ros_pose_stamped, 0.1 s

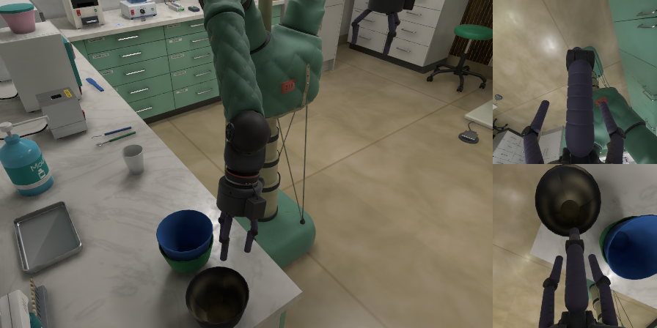R 641 -604 132, 15 -28 -95, -52 -84 17, 54. L 494 -40 388, 0 0 -100, 0 -100 0, 102. Camera 1013 -832 682, -64 46 -61, 58 81 0
right_pose: {position: {x: 0.6410, y: -0.6035, z: 0.1318}, orientation: {x: 0.953, y: -0.257, z: 0.110, w: 0.118}}
right_gripper: {position: 0.0543}
left_pose: {position: {x: 0.4937, y: -0.0400, z: 0.3885}, orientation: {x: -1.000, y: 0.000, z: 0.000, w: 0.001}}
left_gripper: {position: 0.1020}

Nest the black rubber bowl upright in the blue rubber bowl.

right_pose: {position: {x: 0.6498, y: -0.6050, z: 0.1173}, orientation: {x: 0.952, y: -0.253, z: 0.120, w: 0.122}}
left_pose: {position: {x: 0.4938, y: -0.0401, z: 0.3883}, orientation: {x: -1.000, y: 0.000, z: 0.001, w: 0.001}}
